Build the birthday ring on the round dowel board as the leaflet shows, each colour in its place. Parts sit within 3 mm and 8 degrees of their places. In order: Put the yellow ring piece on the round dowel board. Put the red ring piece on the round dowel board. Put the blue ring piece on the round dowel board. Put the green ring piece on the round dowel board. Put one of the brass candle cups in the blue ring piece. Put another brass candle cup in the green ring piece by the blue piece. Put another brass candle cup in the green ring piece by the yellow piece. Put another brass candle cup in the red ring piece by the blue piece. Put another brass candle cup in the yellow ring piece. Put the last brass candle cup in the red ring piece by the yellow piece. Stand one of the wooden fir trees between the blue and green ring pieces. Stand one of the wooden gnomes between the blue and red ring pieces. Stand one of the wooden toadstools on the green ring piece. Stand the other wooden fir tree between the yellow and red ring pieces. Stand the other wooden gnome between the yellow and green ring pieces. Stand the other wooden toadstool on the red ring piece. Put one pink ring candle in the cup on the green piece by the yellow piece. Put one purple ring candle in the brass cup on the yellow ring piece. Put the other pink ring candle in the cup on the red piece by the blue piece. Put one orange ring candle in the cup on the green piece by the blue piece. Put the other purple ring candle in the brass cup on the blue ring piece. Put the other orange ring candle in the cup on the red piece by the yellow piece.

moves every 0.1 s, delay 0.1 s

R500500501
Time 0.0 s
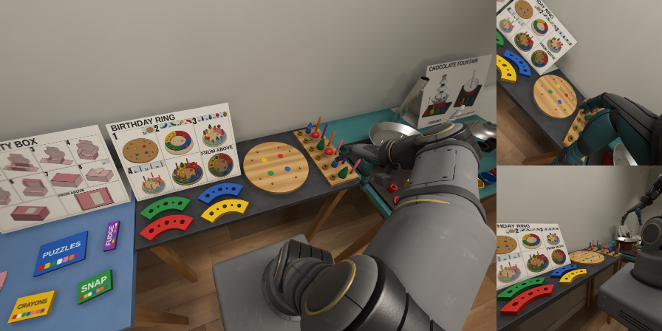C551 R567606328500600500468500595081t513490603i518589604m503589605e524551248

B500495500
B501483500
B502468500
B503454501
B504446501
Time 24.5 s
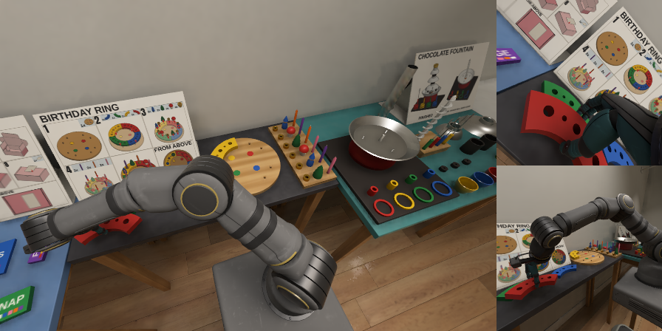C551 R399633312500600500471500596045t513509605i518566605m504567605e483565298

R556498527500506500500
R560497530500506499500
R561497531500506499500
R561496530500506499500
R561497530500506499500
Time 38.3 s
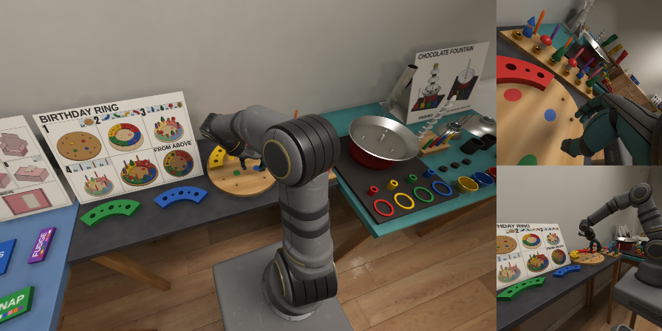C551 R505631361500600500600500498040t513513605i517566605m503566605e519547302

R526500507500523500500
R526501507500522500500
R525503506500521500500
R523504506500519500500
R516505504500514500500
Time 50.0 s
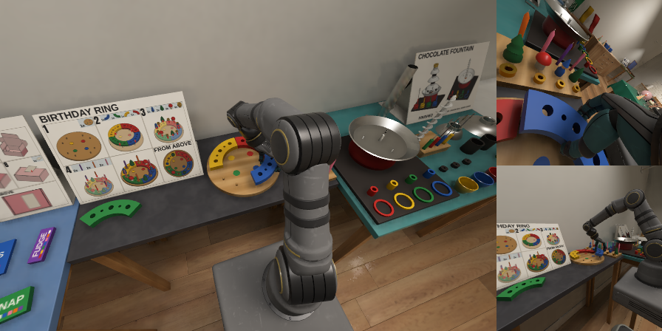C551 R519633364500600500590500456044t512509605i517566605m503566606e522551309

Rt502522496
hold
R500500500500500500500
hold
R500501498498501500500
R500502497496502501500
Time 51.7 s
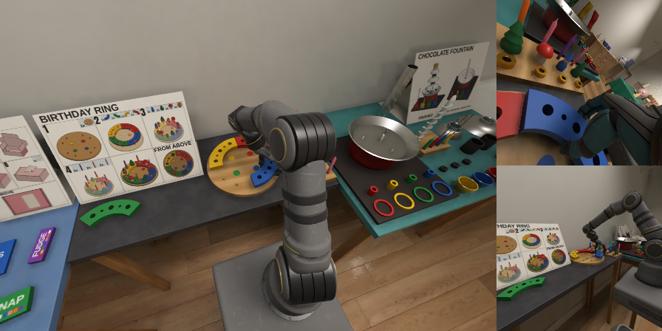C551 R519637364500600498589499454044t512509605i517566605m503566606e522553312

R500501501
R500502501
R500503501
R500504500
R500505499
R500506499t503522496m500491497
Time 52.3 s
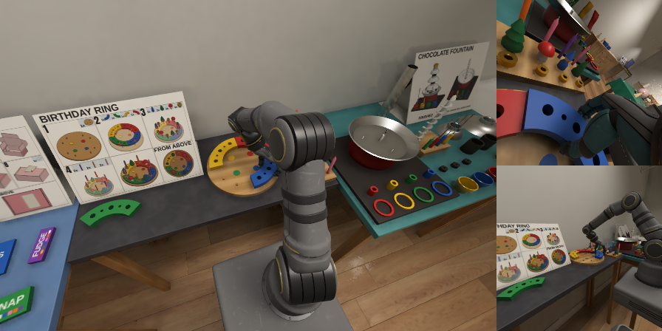C551 R519639364500600498589499454044t512509605i517566605m503566606e522553313

R500507500
R500505500
hold
hold
R501500500500498501500
R501500501500497501500
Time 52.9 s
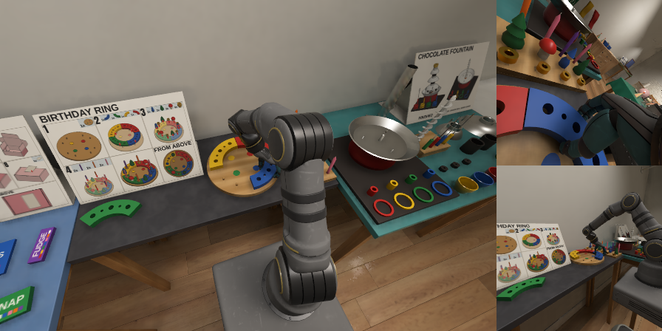C551 R519641364500600498589499454044t513509604i517566605m503566605e521554313

R501500501500497500500
hold
Rt500522496m501492498
hold
hold
Rt500511499i500493499m500496499
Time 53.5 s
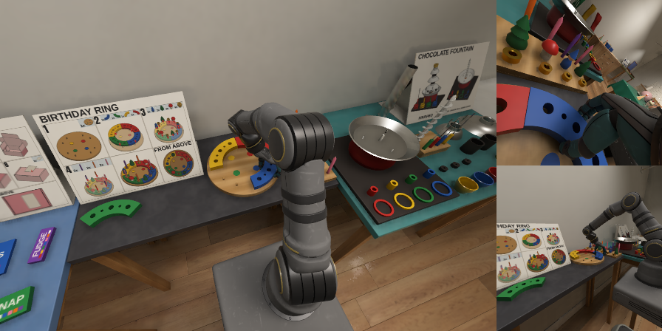C551 R519641364500600498590500457044t514509604i517566605m503566605e521553313

Rt501500500i500500501m499500500
Rt500499500i500501500m500501500
Rt500499500i500502500m500502500
Rt500499500m500502500
Rt500498500i500503500m500503500
Rt500492500i500508500m500508500
Rt499494500
Rt499497500
Rm501502500
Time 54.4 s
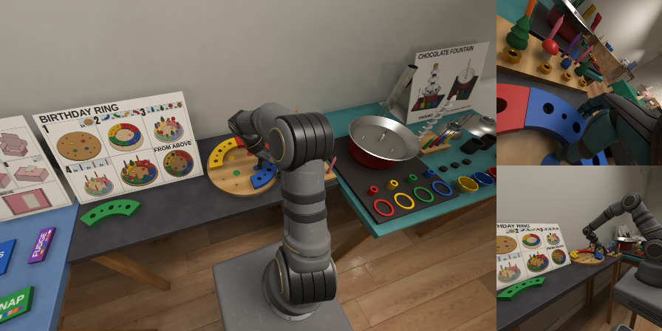C551 R519641364500600498590499457062t513501605i517576606m503575605e521553313

hold
Rt500501500
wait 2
R500495500
R500489500
R499479500500499500500
R496474499500497500500
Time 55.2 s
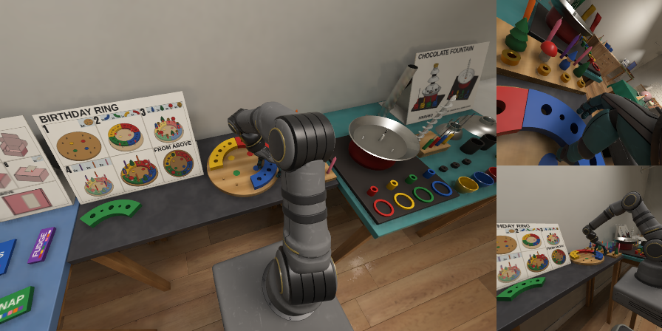C551 R519639364500600498590499457062t513502605i517576606m504576605e521553312

R485476496500490500500
R474484493500484500500
R466492490500479500500
R463497489500478500500
R462499488500477501500
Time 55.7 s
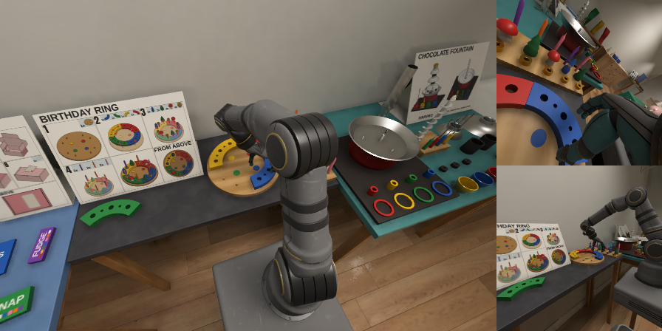C551 R512631362500600498596499471062t513502605i517576606m504576605e520550307

R463500488500477501500e495497492
R463499488500477500500
R463499489501477500500
R462499489501477500500
R463500489500477501500
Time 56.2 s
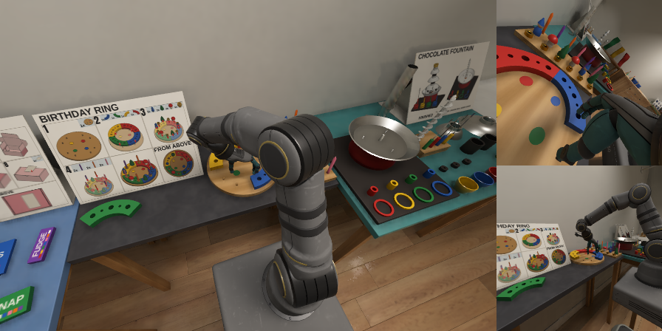C551 R494631356501600499600500509062t513502605i517576606m504576605e517548303

R463500489500478501500
R463500490500477501500
R463500490500477500500
R463500491500477500500
R462500490500477500500
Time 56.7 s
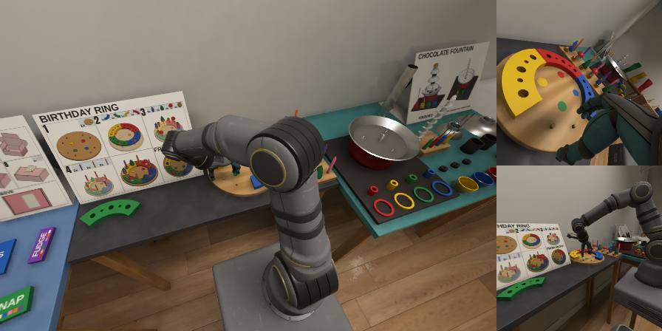C551 R478631352501600499591500542062t513502605i517576606m504576605e513548300

R461499489501477501500
R460499489501477501500
R460500488500477501500
R459501488500478501500
R457501488500477500500
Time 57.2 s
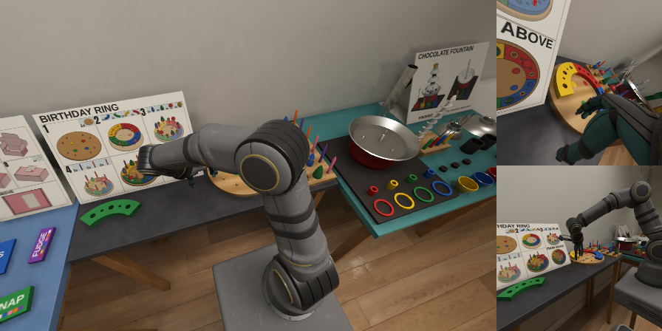C551 R461631347501600500572500570062t513502605i517576606m504576605e509549300

R455501488500477501500
R454501487500477500500e486509507
R453501487500477501500
R451501487500477501500
R449502488500477501500
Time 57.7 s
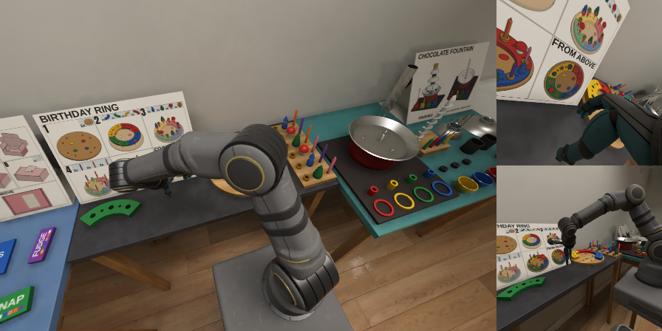C551 R441632341501600500544500590062t513502605i517576606m504576605e503552302

R448502488500477501500
R448502489500477501500
R448502488500477501500
R447502488500477501500
R447503488500477501500
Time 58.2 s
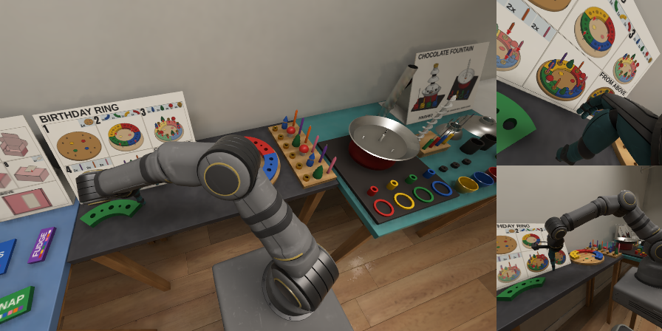C551 R419633336501600500511500599062t513502605i517576606m504576605e493559304

R447504488500477501500e474526502
R447505489500477501500
R450505490501479501500
R455506492501481501500
R466512494500487501500
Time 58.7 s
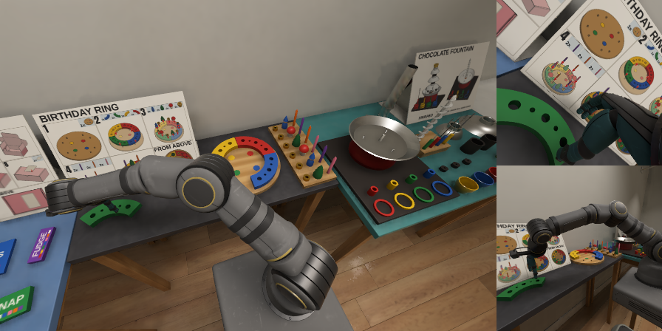C551 R396634330501600500478500598062t513502605i517576606m504576605e482570303

R477519497500492501500
R487523499
R494522500
R498518500
R500514500
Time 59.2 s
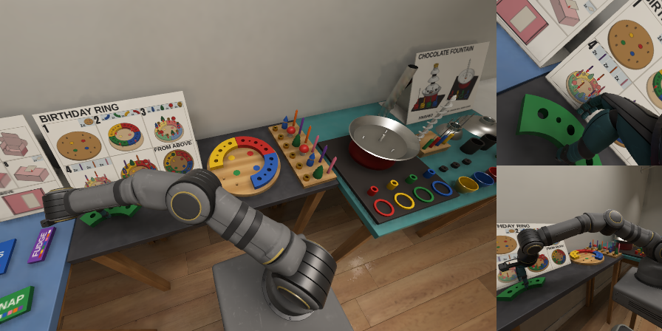C551 R388642329500600500469500595062t513502605i517576606m504576605e475579302

R501509500
hold
hold
Rt500503500i500498500m500497500
Rt500505500i500496500m500495500
Rm500495500
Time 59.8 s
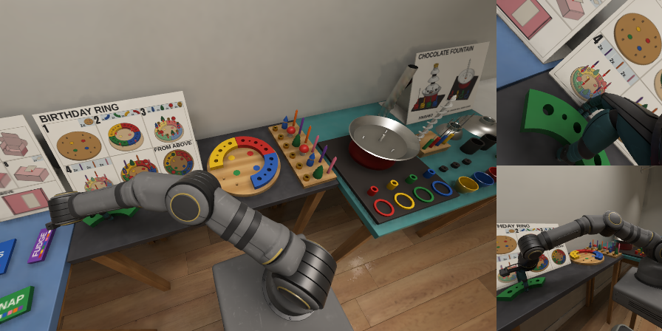C551 R388646329500600500469500595061t513502605i517576606m504576605e475580302

Rt500505500i500496500m500495500
Rt500504500i500496500m500495500
Rt500504500i500496500m500495500
Rt500499500i500496500m500495500
Ri500496500m499500500
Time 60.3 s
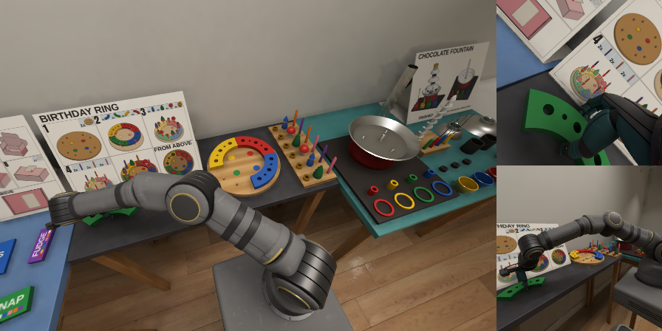C551 R388646329500600500469500595048t513508605i517569606m504568605e475580302

Ri500495500m500501500
Ri501495500
Rt500506500i500498500m500497500
Rt500515499i500494499m500494499
Rt501523497i499489498m500492498
Ri500487498
Rt502522496i500486497m500491498
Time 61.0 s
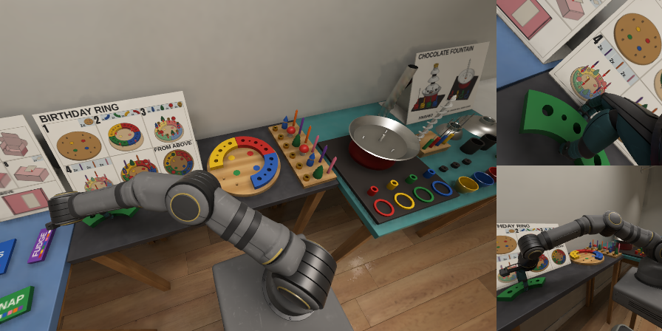C551 R388646329500600500469500595045t513509604i517566605m503566605e475580302

hold
hold
R501498501
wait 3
R501495500
R501490500
R502482499
